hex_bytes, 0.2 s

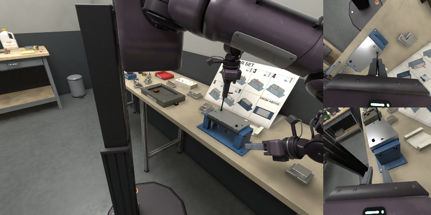R 345 443 484, -50 57 65, 86 28 42, 26. L 288 321 691, 1 100 0, 23 0 97, 5. Base. Camera 510, 0 49 87, 100 -1 0

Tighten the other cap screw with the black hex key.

800800800800800800C478017FA7FC8057FAC93F60800800800
